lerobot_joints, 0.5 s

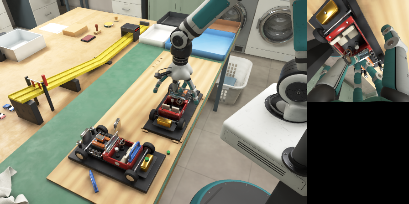R joints -18 11 129 -1 39 85, 439 123 115, 2 -1 -100, 42 -91 2, 1, tips 0 -5 146, 89 -29 145, 6 8 147, -6 8 147, -89 -29 145. Torso joints 688. Base. Camera -86 715 730, 57 -50 -65, -66 -75 0
{"j1.pos": -18.4, "j2.pos": 11.4, "j3.pos": 129.0, "j4.pos": -1.4, "j5.pos": 39.0, "j6.pos": 84.9, "grip.pos": 0, "thumb_x.pos": 0.0, "thumb_y.pos": -5.1, "thumb_z.pos": 146.3, "index_x.pos": 89.1, "index_y.pos": -29.0, "index_z.pos": 144.8, "middle_x.pos": 5.9, "middle_y.pos": 8.0, "middle_z.pos": 146.6, "ring_x.pos": -6.1, "ring_y.pos": 7.8, "ring_z.pos": 146.7, "little_x.pos": -89.1, "little_y.pos": -28.9, "little_z.pos": 145.0, "t1.pos": 687.6, "forward.pos": 0.0, "left.pos": 0.0, "turn_left.pos": 0.0}

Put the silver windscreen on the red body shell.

{"j1.pos": -18.4, "j2.pos": 11.8, "j3.pos": 129.0, "j4.pos": -1.4, "j5.pos": 38.6, "j6.pos": 84.9, "grip.pos": 4, "thumb_x.pos": 0.0, "thumb_y.pos": -7.5, "thumb_z.pos": 146.6, "index_x.pos": 89.9, "index_y.pos": -29.2, "index_z.pos": 144.7, "middle_x.pos": 6.8, "middle_y.pos": 9.8, "middle_z.pos": 146.9, "ring_x.pos": -6.7, "ring_y.pos": 9.5, "ring_z.pos": 147.1, "little_x.pos": -89.2, "little_y.pos": -28.9, "little_z.pos": 144.6, "t1.pos": 687.2, "forward.pos": 0.0, "left.pos": 0.0, "turn_left.pos": 0.0}
